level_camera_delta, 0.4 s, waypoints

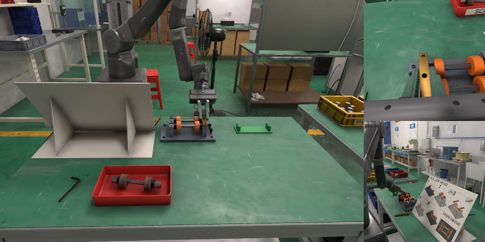R 98 424 854, 3 62 -79, -100 0 -4, 17. Base. Camera 504, 1 46 89, 100 -2 0

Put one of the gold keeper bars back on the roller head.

R500500500501500500513 B500500500
